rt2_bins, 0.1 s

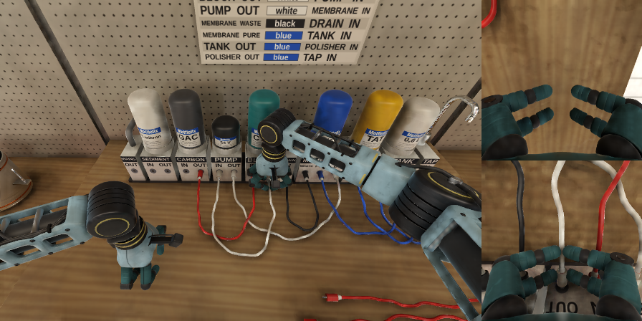R 550 -82 45, 2 0 -100, -1 100 0, 1, tips 19 -8 109, 19 9 109, -19 13 108, -19 -13 108. L 330 203 45, 0 0 -100, -100 1 0, 22, tips 19 19 109, 19 -19 109, -19 -19 109, -19 19 109. Base. Head 0 45. Camera 135 1 570, 71 0 -71, 0 -100 0

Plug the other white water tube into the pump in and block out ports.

0 128 128 128 128 128 128 255 128 128 128 128 128 128 128 128 128 128 128 128 128 128 128 128 128 128 206 128 128 128 128 128 128 128 128 128 128 128 128 128 128 128 128 128
